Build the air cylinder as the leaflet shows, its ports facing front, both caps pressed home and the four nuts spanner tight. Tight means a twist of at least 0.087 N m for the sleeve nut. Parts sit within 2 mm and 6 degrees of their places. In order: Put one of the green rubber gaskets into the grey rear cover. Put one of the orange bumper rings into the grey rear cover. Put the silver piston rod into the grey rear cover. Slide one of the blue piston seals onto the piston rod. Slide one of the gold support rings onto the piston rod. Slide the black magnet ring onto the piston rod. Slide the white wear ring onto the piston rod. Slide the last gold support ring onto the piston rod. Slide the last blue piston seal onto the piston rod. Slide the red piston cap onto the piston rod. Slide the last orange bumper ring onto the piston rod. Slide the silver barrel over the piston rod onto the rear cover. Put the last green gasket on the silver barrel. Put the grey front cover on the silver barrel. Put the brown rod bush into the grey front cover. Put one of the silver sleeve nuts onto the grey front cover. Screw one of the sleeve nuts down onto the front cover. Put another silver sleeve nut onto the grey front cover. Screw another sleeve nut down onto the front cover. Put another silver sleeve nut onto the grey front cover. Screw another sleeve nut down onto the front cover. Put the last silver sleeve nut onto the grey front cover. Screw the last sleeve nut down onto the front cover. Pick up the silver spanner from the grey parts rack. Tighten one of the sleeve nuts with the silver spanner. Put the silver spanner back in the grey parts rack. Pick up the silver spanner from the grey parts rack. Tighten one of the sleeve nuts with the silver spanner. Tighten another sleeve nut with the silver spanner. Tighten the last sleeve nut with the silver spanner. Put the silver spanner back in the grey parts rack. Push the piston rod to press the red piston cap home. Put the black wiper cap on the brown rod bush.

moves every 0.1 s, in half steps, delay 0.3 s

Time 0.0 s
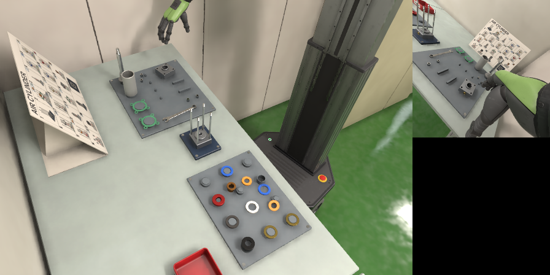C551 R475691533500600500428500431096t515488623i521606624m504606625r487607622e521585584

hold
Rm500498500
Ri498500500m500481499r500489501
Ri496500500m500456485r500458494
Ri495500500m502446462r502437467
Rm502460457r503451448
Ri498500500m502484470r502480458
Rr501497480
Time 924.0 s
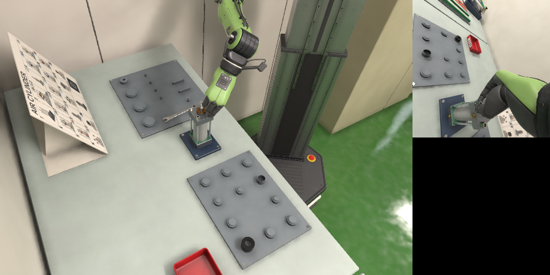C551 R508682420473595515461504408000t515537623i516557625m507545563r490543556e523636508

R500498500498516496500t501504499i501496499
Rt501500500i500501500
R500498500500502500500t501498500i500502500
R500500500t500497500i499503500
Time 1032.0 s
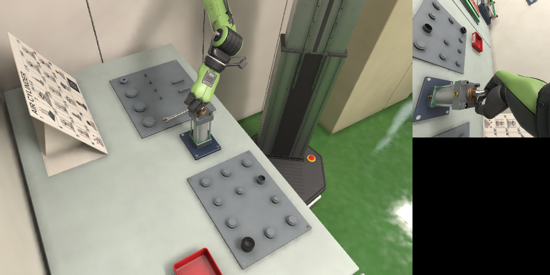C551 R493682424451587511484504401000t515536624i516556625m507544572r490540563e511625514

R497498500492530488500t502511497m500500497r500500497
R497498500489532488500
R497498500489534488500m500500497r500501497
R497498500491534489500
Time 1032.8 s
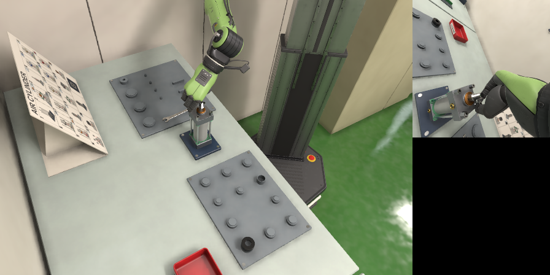C551 R493682424471594516447498415000t515537624i517557625m506544565r490541557e513627511

R499498501490534491500
R499498501491534492500
R499500501491534492500
R499500501490534493500t502508497i501489496
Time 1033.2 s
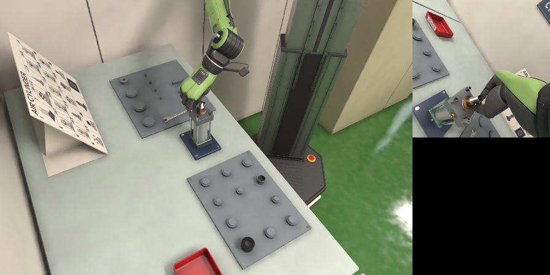C551 R493682424482597515428497431000t515537624i517557625m507545563r490543555e514629508

R500498503490534493500
R500498503491528495500
R500500503493522496500t501506498i501491497
R501500501497512497500t500502499i500497499
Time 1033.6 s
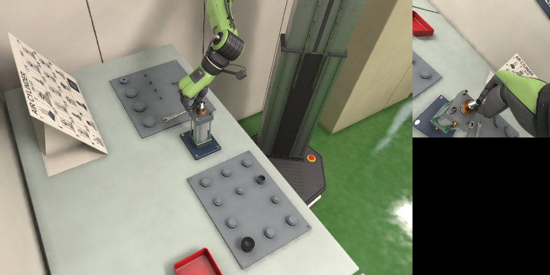C551 R493682424491599511413498451000t515537624i516557625m507545563r490544555e515630506

Rt499499500i500501500
Rt500498500i500502500
Rt500496500i500502499
Rt500496500i500503499
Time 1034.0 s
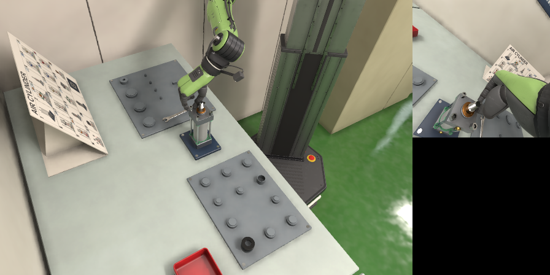C551 R493682424494599509408499460001t515536623i516559626m507545563r490544555e515631505

Ri500503500
R500498500m500500501r500499501
Rt500499501m500498504r500498505
R500498500501492501500t500498501m500499503r500497506
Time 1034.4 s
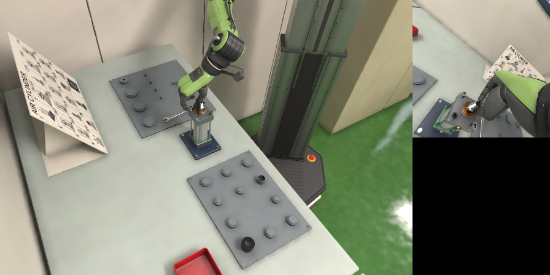C551 R493682424494599509408499460007t515532623i516563625m507545563r490544555e515631505

R501498499504484504500m500499507r500498507
R501498499507474507500i499500500m500500505r500499505
R503500497509468508500r500500504
R503502500509466508500m500500502
R503502500510466509500m500500502
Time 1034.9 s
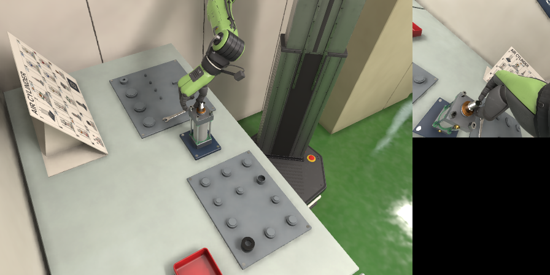C551 R493682424492599511412498453008t515530624i516563625m507543569r490540563e515630506

R504500498510466509500m500500502
R504500498510466509500m499500502
R504502498510466509500
R503500500509466511500
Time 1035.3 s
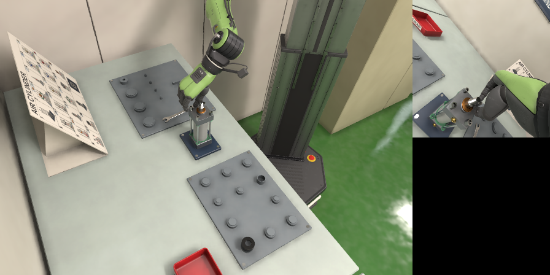C551 R493682424484598515424497435008t515530624i515563626m507543572r490540566e514629508

R503500500509466511500
R504502501509466511500
R506502500509468511500
R504500501511468512500
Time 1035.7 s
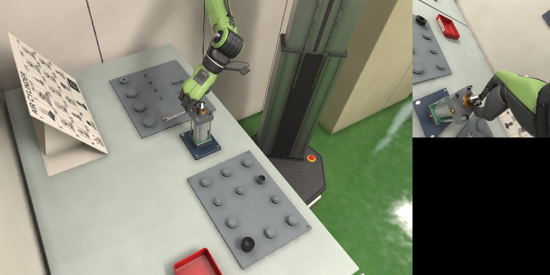C551 R493682424472594516445498416008t515530624i515563626m506543574r490540566e512627511

R503500500509466514500
R503502500508468512500t500501500i500499500
R504504501508474510500t501505499i501494499
R504504501506480508500t500501500i500499500
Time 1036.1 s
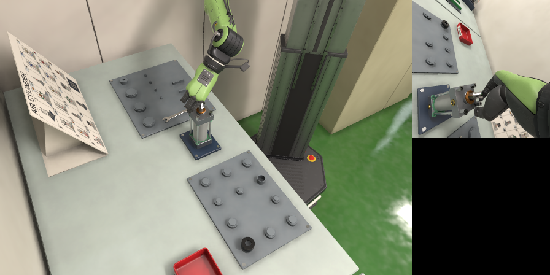C551 R493682424462591515464501407008t515530624i515563626m506543574r490540566e512626512

Rt500505499i500495499
Rt500499500i500502500
R500500500500500500500
Rt500502501i500497501
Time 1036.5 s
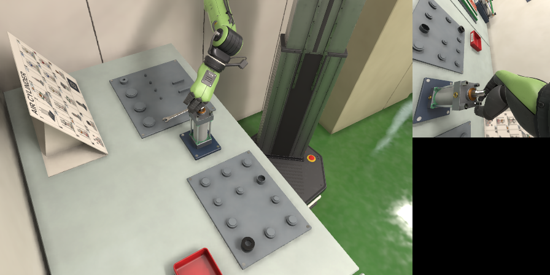C551 R493682424451587511484504401004t515533624i516560625m506543574r490540566e511625514

Ri500497501
Rt500502500i500498500
Rt500505498i501494498
R500500500499504499500t501509497i502490496m501500497r500500497
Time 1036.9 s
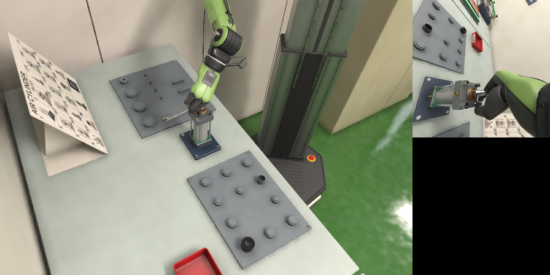C551 R493682424451587511485504401001t515535625i516559626m506543574r490540566e511625515

R500498500497510495500t501511497i502488496
R500498500495520493500t501512497i502488496m500500497r500500497
R499498499494528489500t501512496m500500497r500500497
R499498499491532489500t501511496m500500497
R497498500489532488500t501510496i501490496m500500497r500500497
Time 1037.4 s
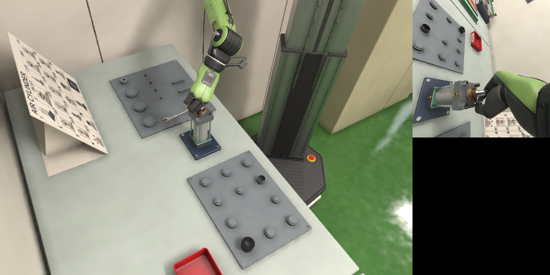C551 R493682424454588512480503402000t515537624i516557625m507543571r490540563e512625514

R497498500489534488500t501508497i501491496m500500497r500501497
R497498500491534489500i501491497m500500497
R497498500491534489500t502510497i502489496m500500497r500501498
R497498500491534489500t502511497i502488496m500500497r500501498
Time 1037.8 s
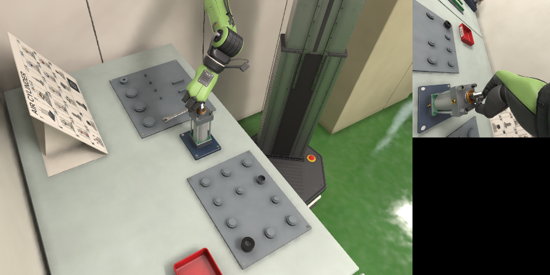C551 R493682424465592516458500409000t515537624i516557625m506544568r490541559e512627512

R499498501490534491500m500501498
R499498501490534491500r500501499
R497498500490534491500
R497498500491534492500
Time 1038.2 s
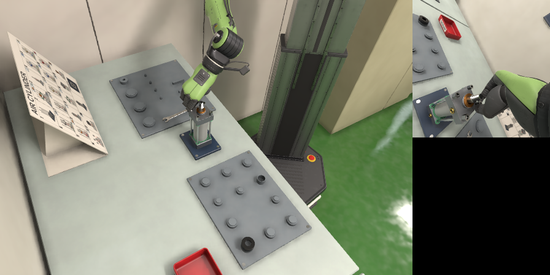C551 R493682424477596516437498422000t515537624i516557625m507544564r490542557e513628509

R499498501491534492500
R499498501490534493500t502510496i502489496
R499500501490532493500
R499500501491526495500t501509497i501490497
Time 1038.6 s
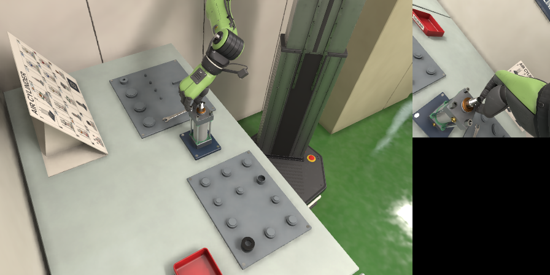C551 R493682424487598514420498440000t515537624i516557625m507545563r490543556e514630506

R500498500496516496500t500505499i500495499
Rt500500501i500499500
R500500500500502500500t500499500i500501500
Rt500497500i500502500
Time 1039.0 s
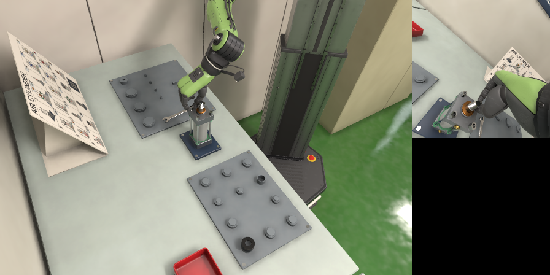C551 R493682424494599509409498459000t515537624i516558626m507545563r490543556e515631505

Rt501495500i500505500m500500501
Rt500495500m500499503r500499502
Ri499503500m500499506r500499505
Rm500500506r500499505
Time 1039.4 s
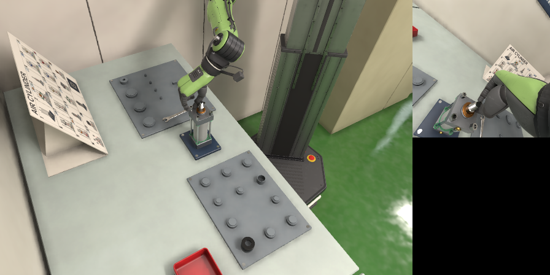C551 R493682424494599509408498460002t515535624i516559626m507545563r490543556e515631505

Rt500499500m500500505r500499505
Rm500499503r500499504
Rm500500502r500499504
Rm500500502
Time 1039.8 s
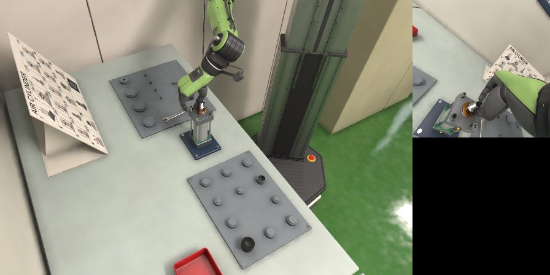C551 R493682424494599509408498460008t515531624i515563626m507544570r490542561e515631505

hold
hold
R501498501503492503500
R503498500504482504500
